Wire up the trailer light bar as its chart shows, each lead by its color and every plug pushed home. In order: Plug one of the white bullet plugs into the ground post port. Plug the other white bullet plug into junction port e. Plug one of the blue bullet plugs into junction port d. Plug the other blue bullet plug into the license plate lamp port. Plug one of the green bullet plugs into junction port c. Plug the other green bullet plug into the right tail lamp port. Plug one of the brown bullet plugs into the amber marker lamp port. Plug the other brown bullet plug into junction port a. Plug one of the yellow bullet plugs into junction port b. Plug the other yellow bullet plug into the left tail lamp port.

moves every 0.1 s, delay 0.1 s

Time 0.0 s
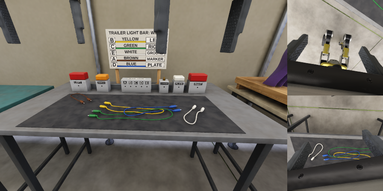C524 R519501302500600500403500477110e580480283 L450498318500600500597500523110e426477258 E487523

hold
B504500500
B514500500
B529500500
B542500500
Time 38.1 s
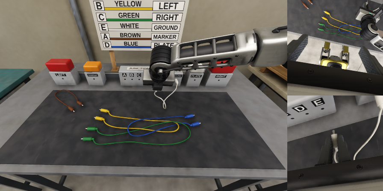C543 R511584359502587549600500496012e575518305 L472491329500600500600500500110e435470277 E500543

R498501515501498500500e493500502
R499501510
R500500505
hold
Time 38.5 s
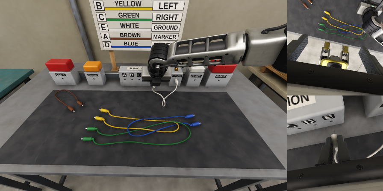C543 R511585365500586550600500499012e573518305 L472491329500600500600500500110e435470277 E500543

R500500500
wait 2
R500500501
R500501503
R500501505
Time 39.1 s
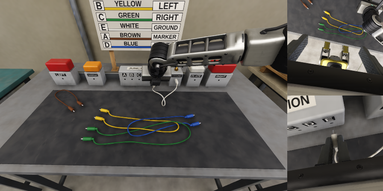C543 R511585365500587550600500499012e572519305 L472491329500600500600500500110e435470277 E500543

R500500505500499500500
R500499505
R500499505
R499500504
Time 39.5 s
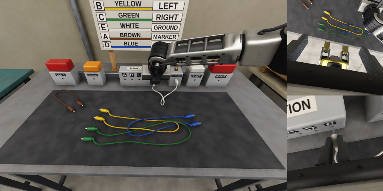C543 R511585368500587550600500500012e572519306 L472491329500600500600500500110e435470277 E500543

R500500502
R500500502
hold
R500500502
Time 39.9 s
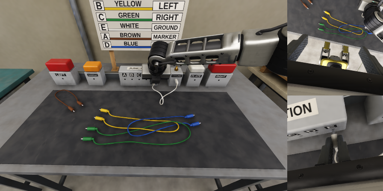C543 R510585368500587550600500500012e571520306 L472491329500600500600500500110e435470277 E500543

R500500502
R500501502
R500501502
R500501502
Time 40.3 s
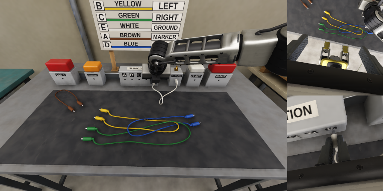C543 R511585369500586550600500500012e571520306 L472491329500600500600500500110e435470277 E500543

R500501503
R500501504
R500501504
R500501504500500500500
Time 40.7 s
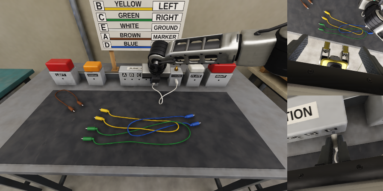C543 R511585370500587550600500500012e571520306 L472491329500600500600500500110e435470277 E500543

R500501504
R500501505
R500501506
R500501506
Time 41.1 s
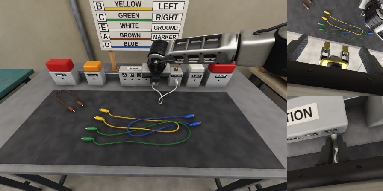C543 R511585370500587549600500500012e570520307 L472491329500600500600500500110e435470277 E500543

R500501507
hold
R500502507
hold
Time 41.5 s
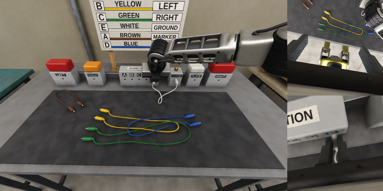C543 R511585371500587549600500500012e570520307 L472491329500600500600500500110e435470277 E500543

R500502506
R500502507
R500502508
hold
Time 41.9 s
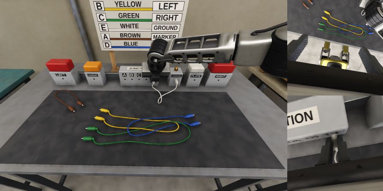C543 R511585372500587549600500500012e569520307 L472491329500600500600500500110e435470278 E500543

hold
R500501505
R500501503
R500501501
R500501499
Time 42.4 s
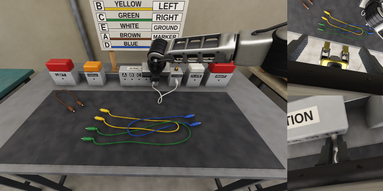C543 R511585371500587549600500500012e570520306 L472491329500600500600500500110e435470277 E500543

R500501498
R500501497
hold
hold
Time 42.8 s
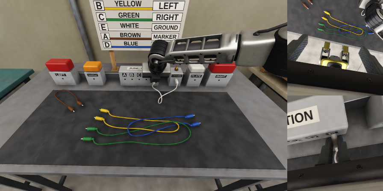C543 R511585371500586551600500500012e571520306 L472491329500600500600500500110e435470277 E500543

hold
R500501496
hold
hold
R500500500500500500500
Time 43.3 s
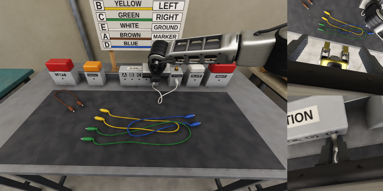C543 R511585371500586551600501500012e571520306 L472491329500600500600500500110e435470277 E500543

hold
hold
hold
R500500498499500499514
R500501496499500499512
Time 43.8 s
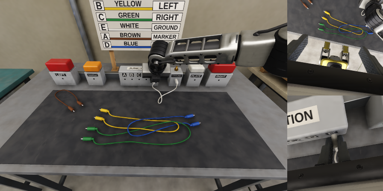C543 R511585371500586551600500500013e570520306 L472491329500600500600500500110e435470277 E500543

hold
hold
hold
hold
hold
